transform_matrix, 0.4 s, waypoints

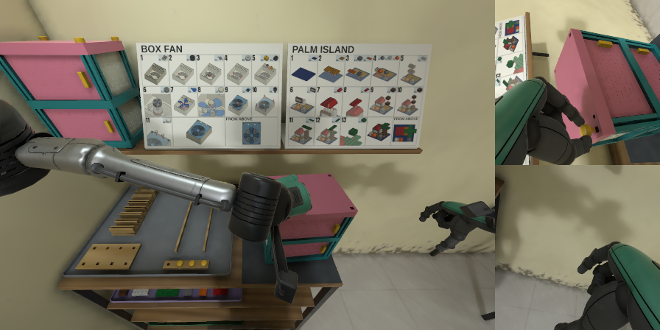R 301 -538 1003, 3 7 -100, 93 -37 0, 49, tips 15 3 125, 15 90 125, 6 43 74, -10 40 66, -21 39 60. L 350 -113 1100, 57 12 -81, -21 98 0, 6, tips 16 -31 125, 16 -60 126, 7 -44 68, -10 -42 60, -22 -41 54. Base. Head -6 36. Camera 100 -9 1428, 79 -9 -61, -11 -99 0
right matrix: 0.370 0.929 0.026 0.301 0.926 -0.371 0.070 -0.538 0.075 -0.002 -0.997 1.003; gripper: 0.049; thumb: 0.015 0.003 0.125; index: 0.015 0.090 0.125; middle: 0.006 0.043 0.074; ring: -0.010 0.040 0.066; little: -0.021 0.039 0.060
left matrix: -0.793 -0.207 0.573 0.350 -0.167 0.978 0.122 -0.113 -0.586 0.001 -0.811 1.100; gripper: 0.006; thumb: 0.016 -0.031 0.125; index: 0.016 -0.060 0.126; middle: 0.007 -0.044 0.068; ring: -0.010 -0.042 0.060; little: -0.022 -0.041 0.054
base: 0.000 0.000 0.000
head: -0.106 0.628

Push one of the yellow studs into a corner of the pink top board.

right gripper: 0.048
left matrix: -0.794 -0.206 0.572 0.350 -0.166 0.978 0.123 -0.113 -0.586 0.003 -0.811 1.096; gripper: 0.000; thumb: 0.016 -0.036 0.123; index: 0.016 -0.055 0.125; ring: -0.010 -0.042 0.059; little: -0.021 -0.041 0.054
